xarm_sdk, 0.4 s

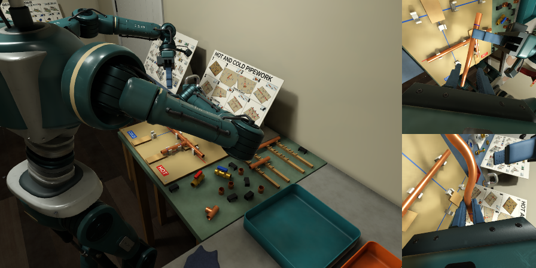R 498 -111 150, 66 49 -58, 46 34 82, 14. L 492 -23 211, -46 -34 -82, -66 -49 58, 37. Base. Camera -301 -658 683, 70 43 -58, 53 -85 1
right.set_servo_cartesian([497.8, -110.6, 150.2, 125.1, 0.1, 126.6])
right.set_gripper_position(111)
left.set_servo_cartesian([491.7, -22.9, 211.3, 144.8, -0.1, -53.4])
left.set_gripper_position(282)
base.move(0.0, 0.0, 0.0)

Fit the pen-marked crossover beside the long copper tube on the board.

right.set_servo_cartesian([497.6, -111.0, 150.3, 125.1, 0.0, 126.5])
right.set_gripper_position(0)
left.set_servo_cartesian([489.8, -25.0, 206.6, 144.8, -0.1, -53.3])
